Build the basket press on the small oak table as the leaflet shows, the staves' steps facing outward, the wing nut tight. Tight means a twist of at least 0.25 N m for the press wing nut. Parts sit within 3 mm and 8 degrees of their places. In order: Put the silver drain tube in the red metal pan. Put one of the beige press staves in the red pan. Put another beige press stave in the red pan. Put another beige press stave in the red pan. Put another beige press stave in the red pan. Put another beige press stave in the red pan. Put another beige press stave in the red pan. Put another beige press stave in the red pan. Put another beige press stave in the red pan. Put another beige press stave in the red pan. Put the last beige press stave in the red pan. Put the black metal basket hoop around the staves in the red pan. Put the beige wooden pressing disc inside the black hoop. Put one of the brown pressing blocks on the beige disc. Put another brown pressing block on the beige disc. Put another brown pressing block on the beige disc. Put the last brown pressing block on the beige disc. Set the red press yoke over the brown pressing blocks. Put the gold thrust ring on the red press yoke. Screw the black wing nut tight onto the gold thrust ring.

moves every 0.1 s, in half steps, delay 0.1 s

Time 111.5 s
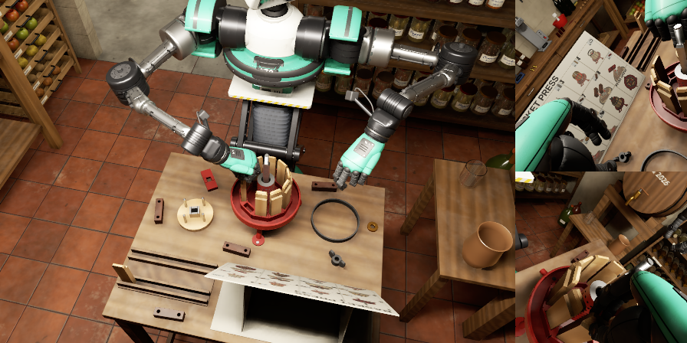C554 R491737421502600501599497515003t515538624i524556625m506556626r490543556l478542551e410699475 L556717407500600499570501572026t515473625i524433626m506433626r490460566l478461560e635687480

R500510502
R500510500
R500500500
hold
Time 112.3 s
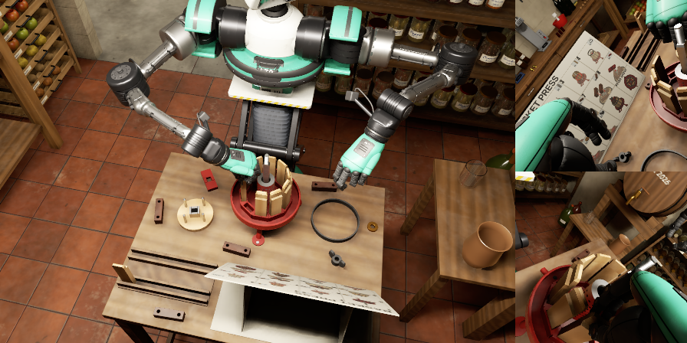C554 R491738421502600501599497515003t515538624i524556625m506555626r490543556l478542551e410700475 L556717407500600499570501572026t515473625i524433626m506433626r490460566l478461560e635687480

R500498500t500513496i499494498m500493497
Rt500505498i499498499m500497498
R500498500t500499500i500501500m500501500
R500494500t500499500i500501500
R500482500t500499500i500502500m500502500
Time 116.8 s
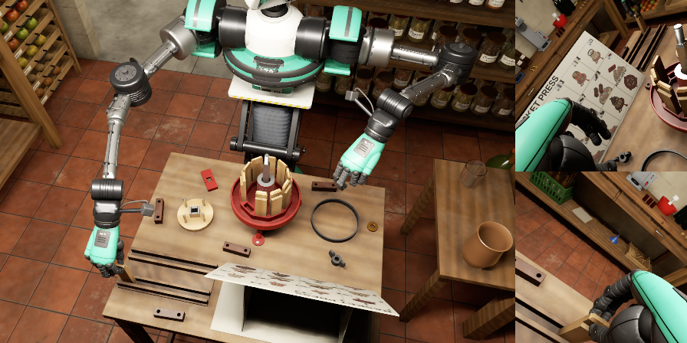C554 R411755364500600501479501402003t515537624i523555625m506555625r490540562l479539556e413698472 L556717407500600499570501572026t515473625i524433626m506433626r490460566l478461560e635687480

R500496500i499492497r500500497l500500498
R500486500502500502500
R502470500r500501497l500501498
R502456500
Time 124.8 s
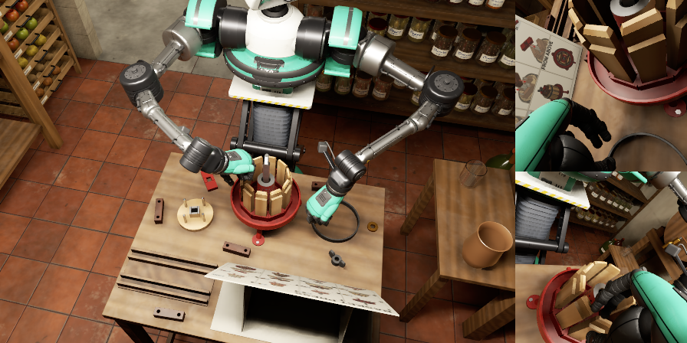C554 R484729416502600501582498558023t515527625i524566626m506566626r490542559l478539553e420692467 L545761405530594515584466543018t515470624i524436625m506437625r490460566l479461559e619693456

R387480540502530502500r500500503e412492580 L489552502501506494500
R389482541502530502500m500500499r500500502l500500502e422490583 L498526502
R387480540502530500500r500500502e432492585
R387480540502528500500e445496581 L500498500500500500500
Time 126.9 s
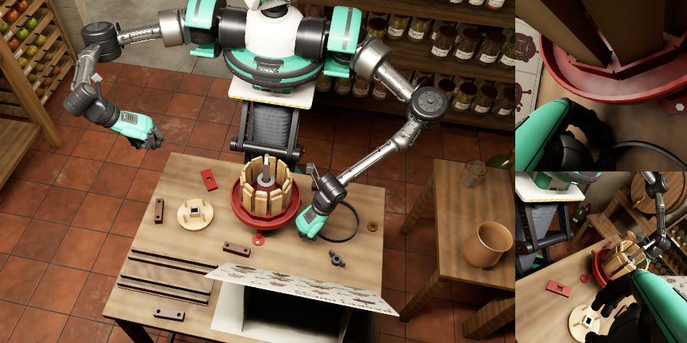C554 R425719435500600501599499514025t515526625i524567626m506567625r490541566l478539559e388689507 L542780405536592515584460537019t515470624i524436626m506437625r490460566l479461560e612699450

hold
hold
hold
L500504500t500496500i500505500m500505500
hold
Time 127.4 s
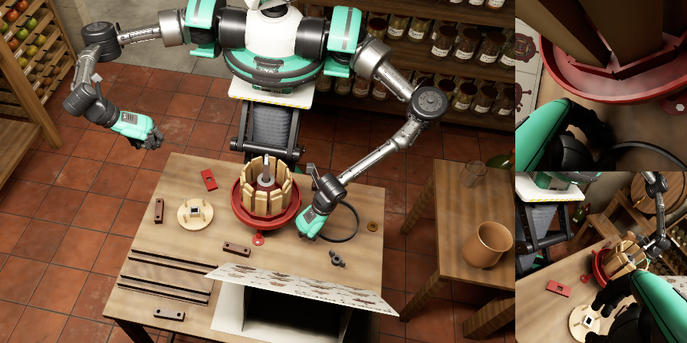C554 R425719435501600501599499514025t515526625i524567626m506567625r490541566l478539559e388689507 L542780406536592515584461537018t515470624i524437625m506437625r490460566l479461560e612699450

L500504500t500496500i500505500m500505500
Lt500496500i500504500m500505500
Lt500496500i500504500m500505500
Lt500496500i500504500m500505500
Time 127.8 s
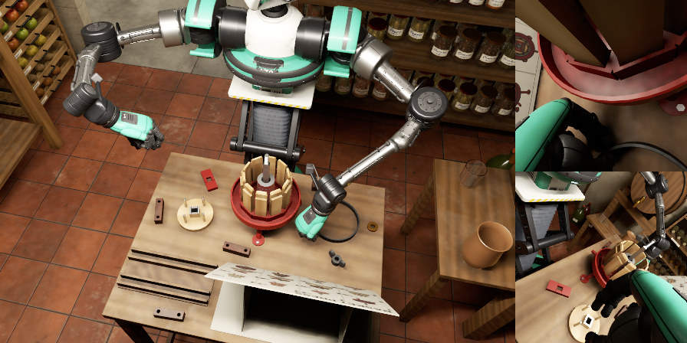C554 R425719435501600501599499514025t515526625i524567626m506567625r490541566l478539559e388689507 L542781406536592515584460537006t515465624i523444625m507444625r490460566l479461560e612700450

Lt500498500i500505500m500505500
Lt500496499i500501500m500502499
Lt501487495i499504497m499505496r500500497l500499498
Lt502478491i498508496m499509494l501500497
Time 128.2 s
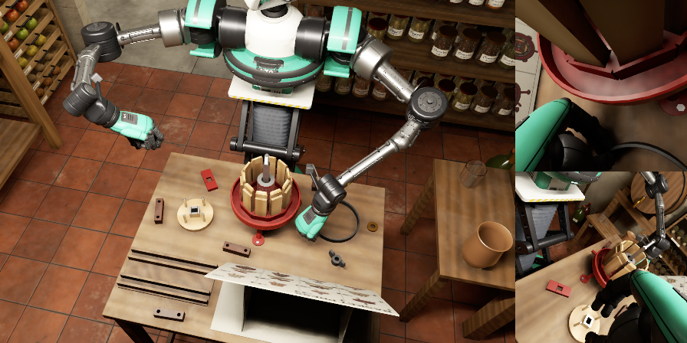C554 R425719435501600501599499514025t515526625i524567626m506567625r490541566l478539559e388689507 L542781406536592515584460537002t515464625i524447626m507447626r490460566l479461560e612700450

Lt502477490m499510494r500500497l501500497
Li498509497m499511495r500500497l501499497
Lr500500497l501500497
Lr500500497l500500498
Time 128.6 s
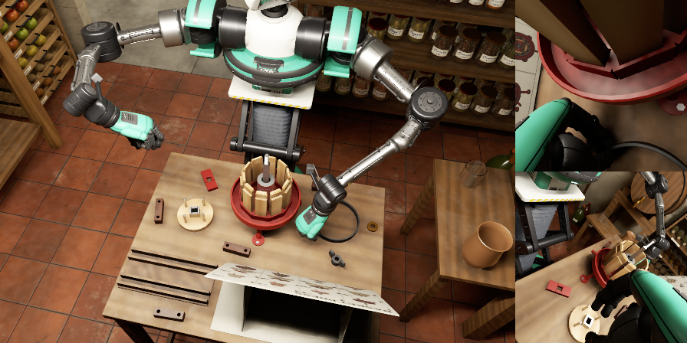C554 R425719435501600501599499514025t515526625i524567626m506567625r490541566l478539559e388689507 L542781406536592515584461537000t515462624i524448625m507446625r490460562l479460556e612700450

Lm499511494r500500497l500500498
hold
L500496500t503478491r500499497l500499498
L500478500
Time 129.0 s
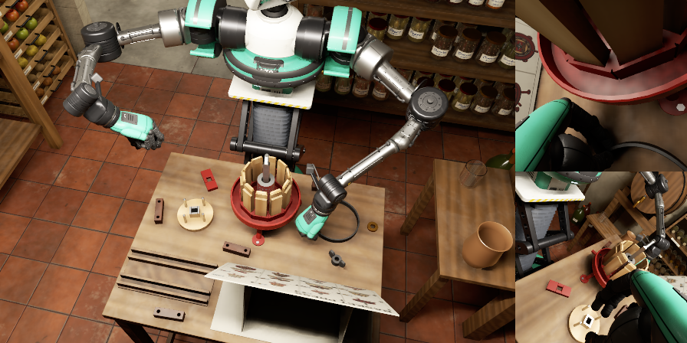C554 R425719435501600501599499514025t515526625i524567626m506567625r490541566l478539559e388689507 L542781406536592515584461537000t515462624i523448625m507447625r490460559l479460553e612700450

L500454500
L498426500i498508496r500499499l500499499
L492404499502498498500
L485384495502492498500
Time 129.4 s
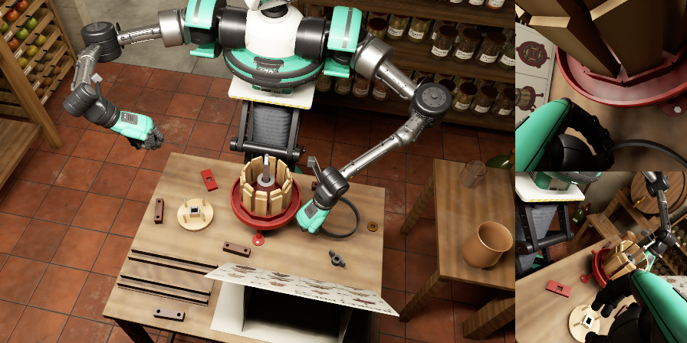C554 R425719435501600501599499514025t515526625i524567626m506567625r490541566l478539559e388689507 L542771405536592515584461537001t516463624i524448625m507446625r490459557l478459552e614697451

L476376496503486496500i498507497r500499499l500499499e488458488
L465374500503482496500e481454482
L459374503503480496500e473454479
L454378508503478496500e464456475
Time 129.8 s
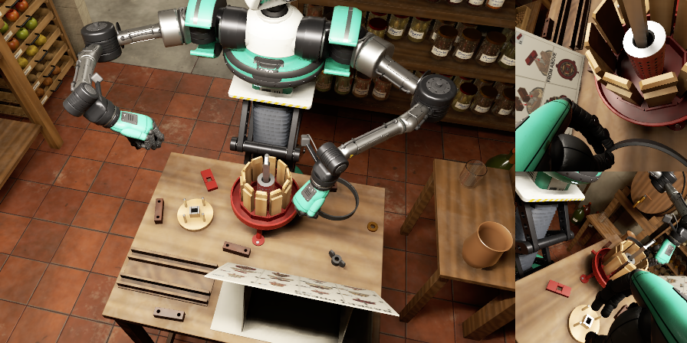C554 R425719435500600501599499514025t515526625i524567626m506567625r490541566l478539559e388689507 L536745405535592520580460545001t516463624i523448624m507446625r490458556l478458551e613689449

L450378507503476496500e458454474
L445384510503474496500e450450473
L442386508503472496500
L432392506505470497500
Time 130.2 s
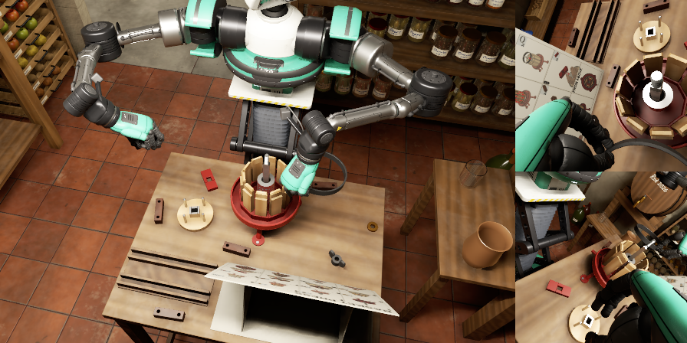C554 R425719435500600501599499514025t515526625i524567626m506567625r490541566l478539559e388689507 L526721407532591527570458558001t516463624i523448624m507446625r490458556l478458551e605680445

L420408506505466497500
L406462503505464497500
L401520498505466497500e413490474
L416568495503476496500e429508479
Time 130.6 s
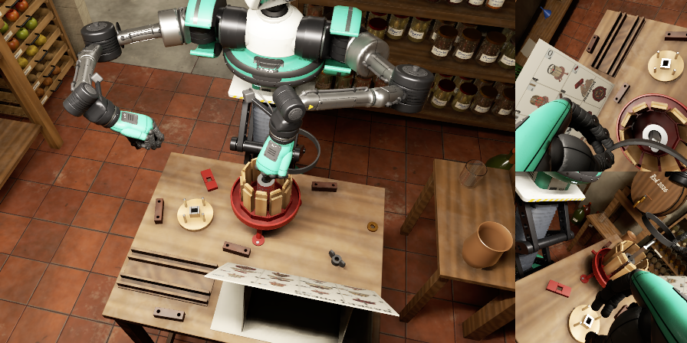C554 R425719435500600501599499514025t515526625i524567626m506567625r490541566l478539559e388689507 L508708409526589537553455572001t516463624i523448624m507446625r490458556l478458551e590671439

L436586492502486498500
L464580496
L484556497500498500500t500476490r499499500
L496528499
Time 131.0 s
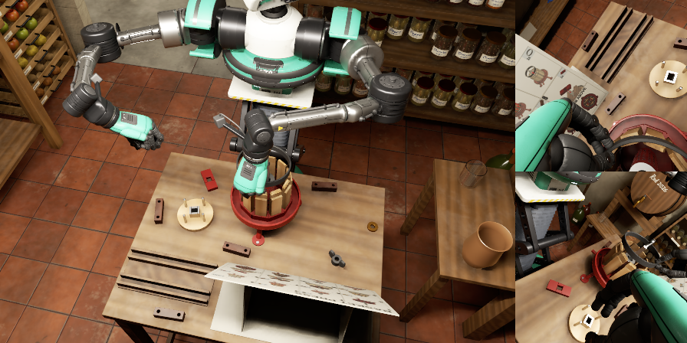C554 R425719435501600501599499514025t515526625i524567626m506567625r490541566l478539559e388689507 L496723407523588540545453576002t517463625i523448625m507446625r490458556l478458551e578675435

hold
hold
hold
hold
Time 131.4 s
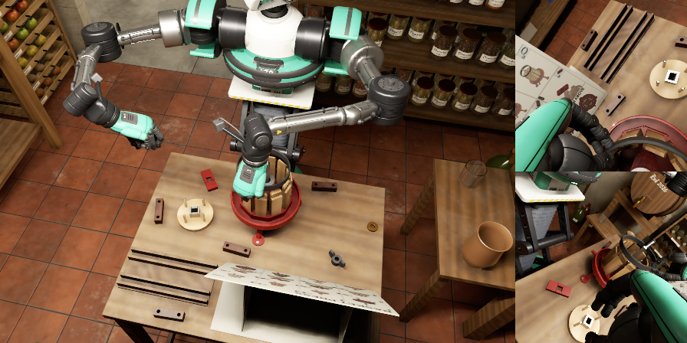C554 R425719435501600501599499514025t515526625i524567626m506567625r490541566l478539559e388689507 L496726407523589540545454576001t516463625i523448625m507446625r489457556l478458551e577677434

L502500500502504500500
L500500500502508500500
L500502500502512500500
L498502502502514500500
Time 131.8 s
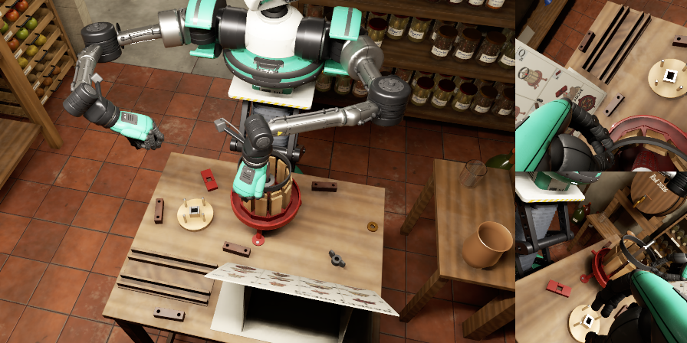C554 R425719435501600501599499514025t515526625i524567626m506567625r490541566l478539559e388689507 L496726407524589539548454574001t516463625i523448625m507446625r489457556l478458551e577677434

L498502502502512498500
L498502500502508498500
L500506500i499506497
L502508500502502500500
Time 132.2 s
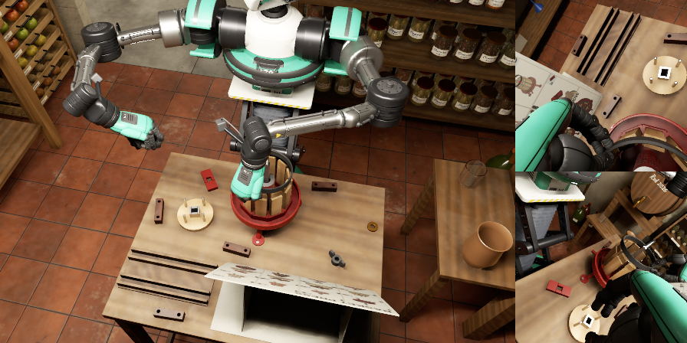C554 R425719435501600501599499514025t515526625i524567626m506567625r490541566l478539559e388689507 L495727407528588538554453570001t516463625i523448625m507446625r489457556l478458551e577678434

L502510500
L502510500
L500510502
L500508502
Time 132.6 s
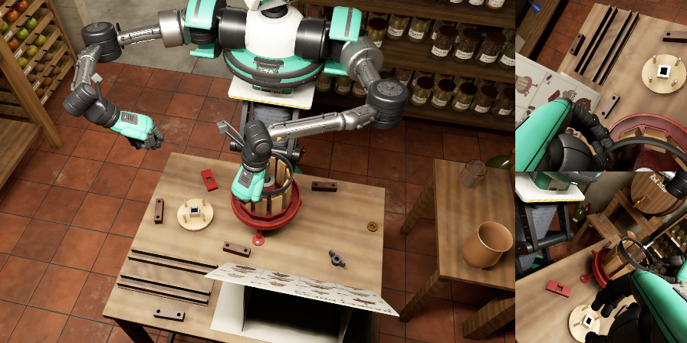C554 R425719435501600501599499514025t515526625i524567626m506567625r490541566l478539559e388689507 L496730407527588538554453570001t516463625i524448624m507446625r489457556l478458551e577679434

L500508500
L500508500
L500510500
L500508502
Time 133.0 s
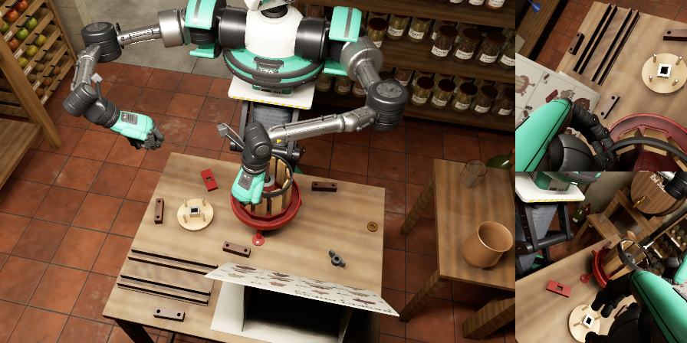C554 R425719435501600501599499514025t515526625i524567626m506567625r490541566l478539559e388689507 L496732407527588538554453570001t516463625i524448624m507446625r489457556l478458551e577680434

L500504502
hold
Lt499476489i498506498
hold
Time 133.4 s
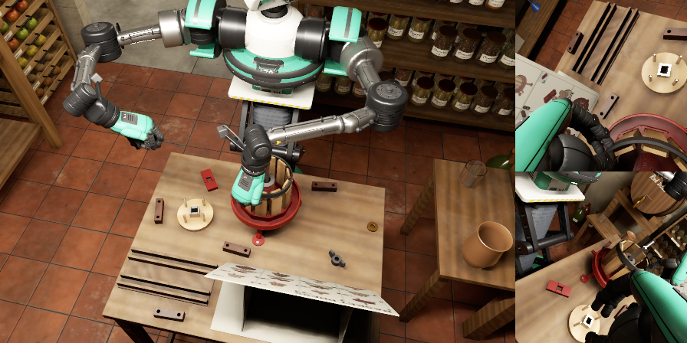C554 R425719435501600501599499514025t515526625i524567626m506567625r490541566l478539559e388689507 L496733407527588538554453570001t516463624i524448624m507446625r489457556l478458551e577681434

R502502500t500498499i500502499m500502500 L502500500500500500500t499481493i499504499m499509496
R511514494504502501500t500493499i500507499m500508500 L502498500t500494498i500502499m500503498
R525530484508502501500t500488500i500512500m500512500 L500494500t501501500i501500500m500499500
R540556473512502502500t500490500 L500482500t501501500i500499500
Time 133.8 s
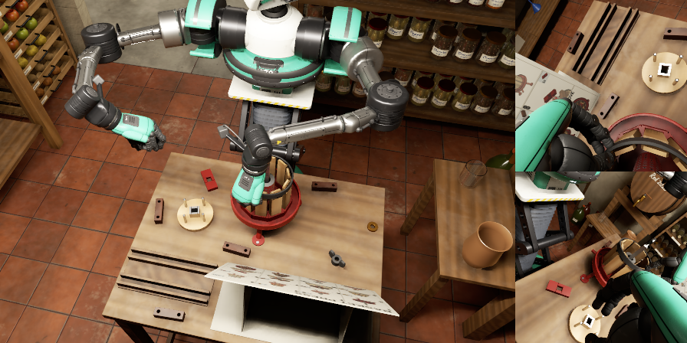C554 R426721434500600503599499513033t515523624i524571625m506571625r490541566l478539559e388689506 L496733407527589538554454570002t516464625i524447625m507446625r489457556l478458551e577681434

R551578465516504503500 L500470500t500502500i500498499m500497500e496482501
R558592460518504503500e530526438 L500454500i500496500m500496500r500502503l501502502e495474503
R562598459520504502500e538528434 L506444501498500500500i500496501r501503504l500501502e503474505
R560596458518504501500 L534450502493500505500t499500500i500497501r500502507l500501504e541480511
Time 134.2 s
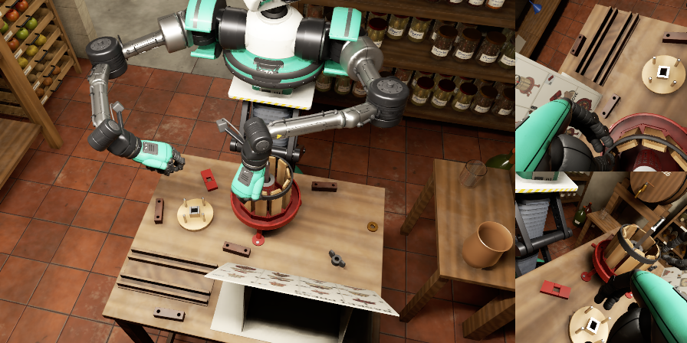C554 R437737427498599515599500511049t515515624i524579625m506579625r490541566l478539559e393694496 L496726407527588538554453570007t516465624i524444624m507443625r490458558l478459552e577678434

R560602462518504503500 L571470503486500510500i500498501r500501505l500501503e588492520
R557598464516504503500 L601480502481500515500r500500504l501502504
R553590467514504503500 L616484501478500518500l501502503
R535570478508502501500 L621488504476500518500r500500502l501501504
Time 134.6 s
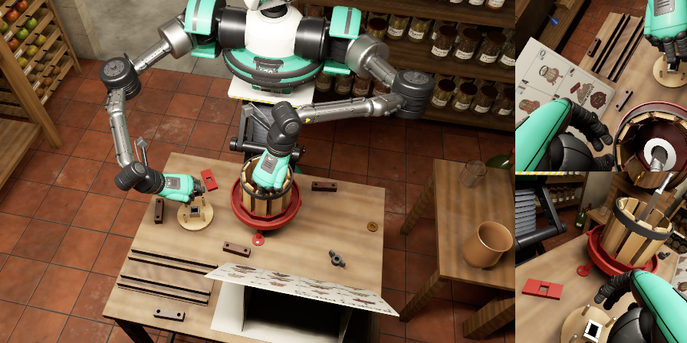C554 R449758420497596529600500508049t515515624i524579625m506579625r490541566l478539560e403702482 L511720407520594527557466574009t515465624i524442625m507442625r490460564l478461556e592676439

R516550489504500501500 L619490505476500518500r500500502l501500502
R505524497 L617492505477500516500
R500508500 L617492503477500516500l500500501
L613494502481500515500
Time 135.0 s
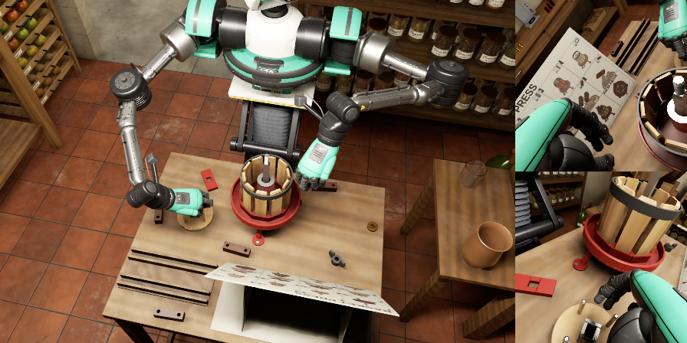C554 R452767418497595532600500508049t515515624i524579625m506579625r490541566l478539560e410707476 L535718407507599510561488579009t515465624i524442626m507442625r490460566l479461559e619682456

L604494501486500512500
L577496500491500506500
L549496499495500503500
L522498500
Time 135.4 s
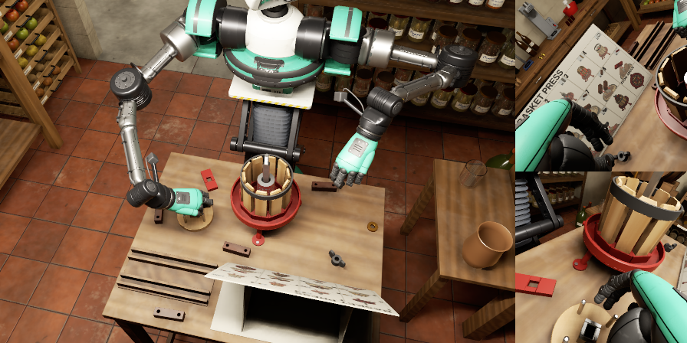C554 R452767418497595531600501508049t515515624i524579625m506579625r490541566l478539560e410707477 L554717407500600499561501579009t515465624i524442626m507442625r490460566l479461560e633686477

L508500499500500500500
L500500500
hold
R502502500t500503500i500497500m500498500
R500522500t500509500i500491500m500492500
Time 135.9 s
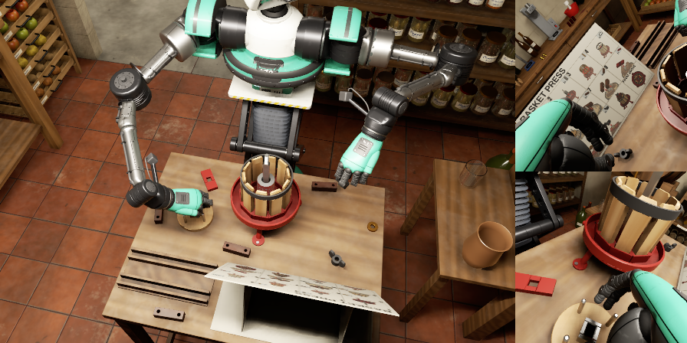C554 R452767418497595531600500508049t515515624i524579625m506579625r490541566l478539560e410707477 L556717407500600499561501579009t515465624i524442626m507442625r490460566l479461560e635687480

R500544500t500512500i500488500m500488500e511512496
R500552500t500511500i500487500m500488500
R500548500t500509500i500494500m500493500
R502530502500500498500t500503500i500495500m500498500
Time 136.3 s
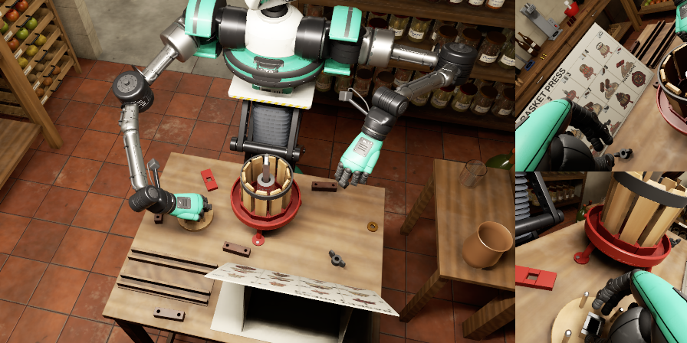C554 R452774418497595532600500508027t515525624i524567626m506568625r490541566l478539560e412709476 L556717407500600499561501579009t515465624i524442626m507442625r490460566l479461560e635687480

R500512502t501505499i499495499m500498499
Rt502516495i498490497m500493497r500500498l501501498
Rt503527490i497486495m500489495r500500497
Rt503529490i498485495m499488495l501501497
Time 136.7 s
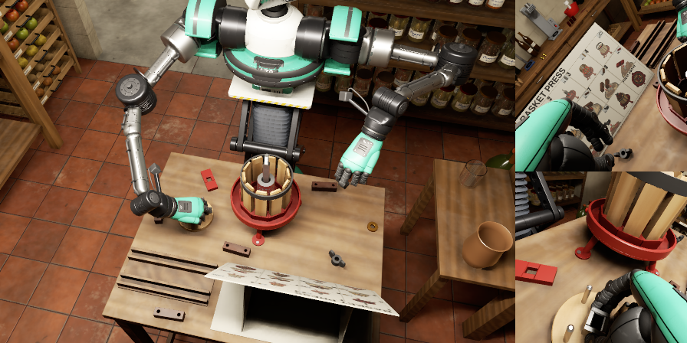C554 R452778418498595532600500508026t515525625i524566626m506567625r490541566l478539559e413711476 L556717407500600499561501579009t515465624i524442626m507442625r490460566l479461560e635687480

Rt503529490i498484495m499487495r500500497
R500500500t503528490r500500497l500500498
Rl500500498
Rr500500497l500500498
hold
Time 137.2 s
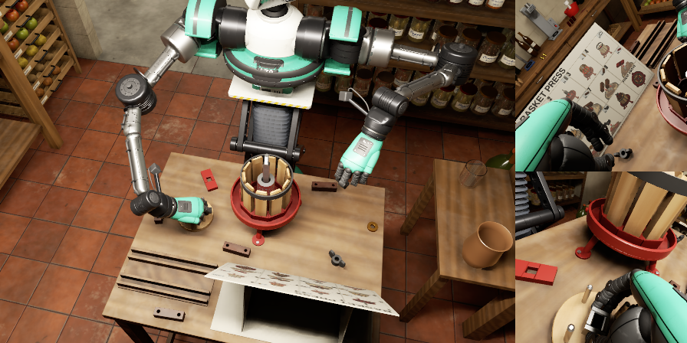C554 R452778418498595532600500508024t515526624i524566626m506566625r490541561l479540555e413711476 L556717407500600499561501579009t515465624i524442626m507442625r490460566l479461560e635687480

R500498500t503527491m500488496r500501497l500501498
R498492500
R498480500498498502500
R504456501t503526492i498485496r499501498l500501498
R512432502500500500500t503525492i498486496m499489496
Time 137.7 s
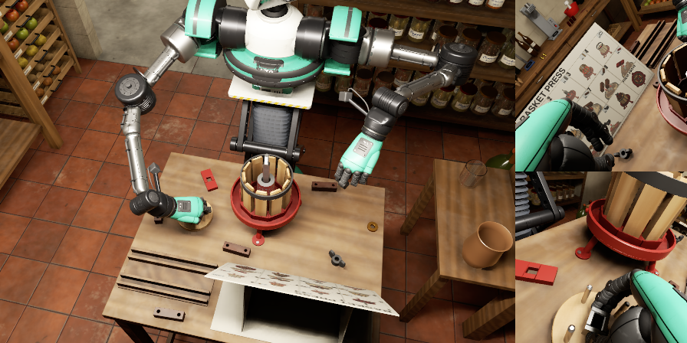C554 R452776418497595531600500508024t515526624i524566626m507566625r490541558l479541553e413710476 L556717406500600499561501579009t515465624i524442626m507442625r490460566l479461560e635687480

R524408502500504500500t503524492e481462505
R536390503500508500500t503523493i497487496m499490496r500501499e481456503
R544382504500510500500t503522493e483454503
R546382504502510500500i498488496e489456502
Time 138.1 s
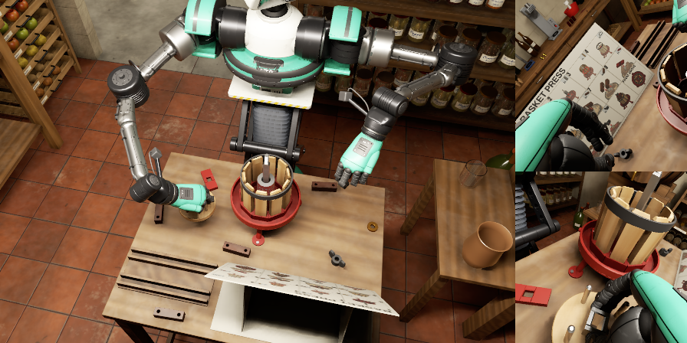C554 R457759418498595531600501506025t515526624i524566626m506566625r490542556l478542551e409703477 L556717407500600499561501579009t515465624i524442626m507442625r490460566l479461560e635687480

R550384505502510498500m499491497e496460497
R552386505500512498500e499460496
R554388506500512500500e503460494
R558390506500514500500t503524493i498486496m500489496e508458489
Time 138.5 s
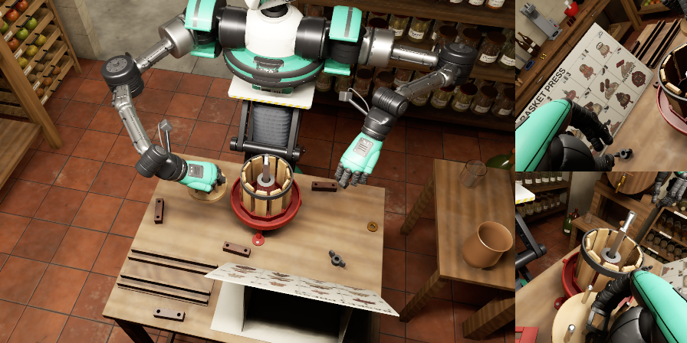C554 R467735419500595531600500498025t515526624i524566626m506566625r490543556l478542551e407695477 L556717407500600499561501579009t515465624i524442626m507442625r490460566l479461560e635687480

R564392508500514498500e515456484
R568396506500514498500e519456485
R578406506500514500500e528456479
R590424508500514500500e533462477
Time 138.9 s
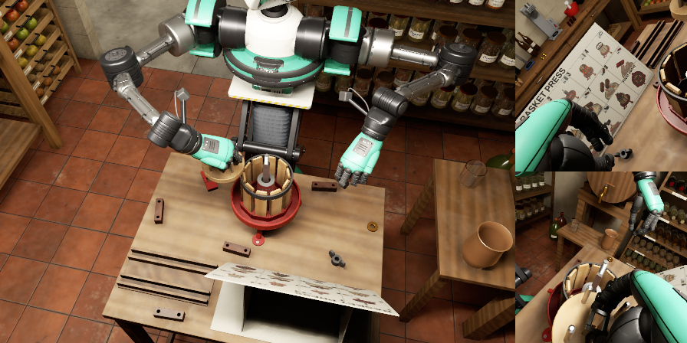C554 R480713420504595531599500488025t515526624i524566626m506566625r490543556l478542551e410686474 L556717407500600499561501579009t515465624i524442626m507442625r490460566l479461560e635687480

R600454510500512500500t503523493i498487496m500490497e540474473
R600482508500510500500e542482473 L502498500
R578506506e532496479
R550516503e523504484
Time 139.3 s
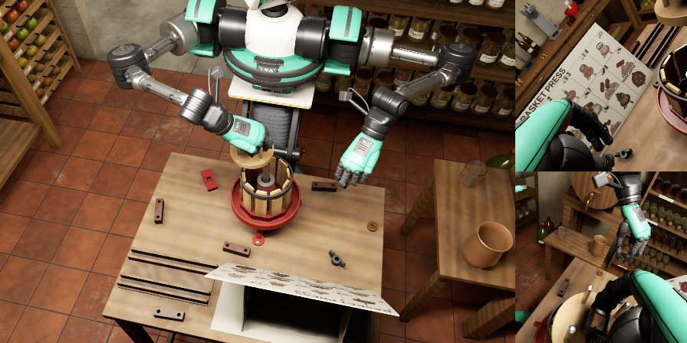C554 R500702422505595531598501480025t515526624i524565626m507566626r490543556l478542551e418679469 L556717407500600499561501579009t515465624i524442626m507442625r490460566l479461560e635686480

R522514502t503521493i498488496m499491496e509506494
Re500502500
Rt503520494
Rt503524492m499491496
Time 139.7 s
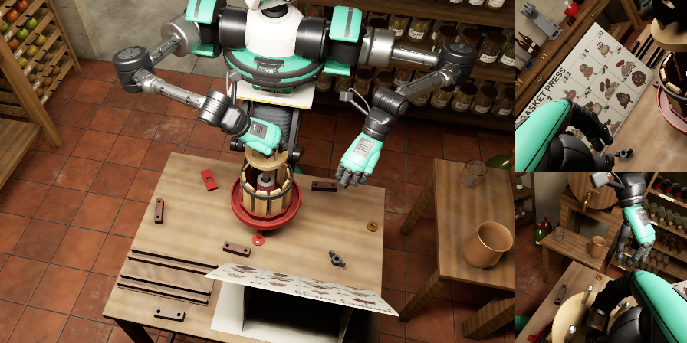C554 R507705423506595531598501479025t515526624i524565626m506566625r490543556l478542551e421680467 L556717406500600499561501579009t515465624i524442626m507442625r490460566l479461560e635687480

Rt504528491i498486496m499489496
R502500498498502498500i498485495
R502502498t504528490
R500504500498502498500t503527491
